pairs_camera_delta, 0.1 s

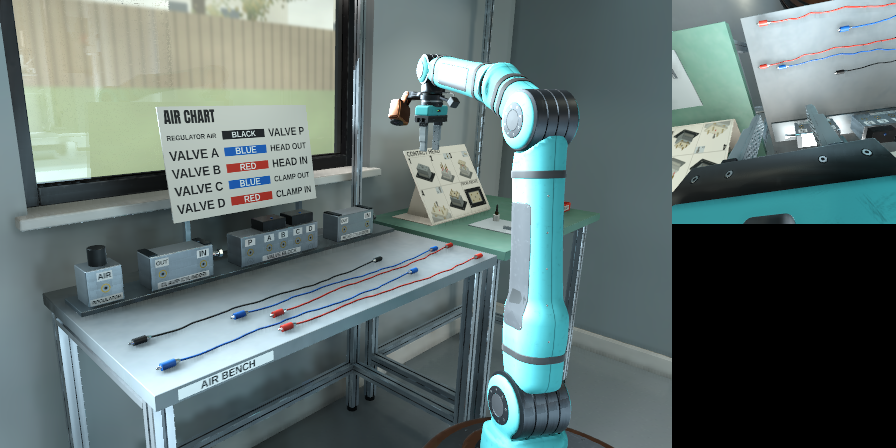R 283 -234 1563, -1 97 25, -66 18 -73, 59. Camera 483, 1 -97 -25

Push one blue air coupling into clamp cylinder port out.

position x=-21 y=+14 z=-20 rotation rx=+0.7 ry=-3.6 rz=+0.0 grip=-24
